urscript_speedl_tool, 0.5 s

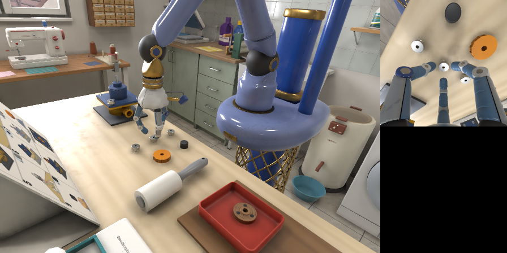R -93 369 636, 0 100 0, -58 0 -82, 36, tips 0 -26 146, 22 12 146, -23 13 146. Base. Camera 410, 3 48 88, 100 -6 0

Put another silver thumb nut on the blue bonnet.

speedl(in_tool([-0.002, 0.000, 0.037, 0.00, 0.00, 0.00]), a=5)
rq_move(191)
set_thumb([0.000, 0.000, 0.000])
set_index([0.000, 0.000, 0.000])
set_middle([0.000, 0.000, 0.000])
set_base([0.000, 0.000, 0.000])
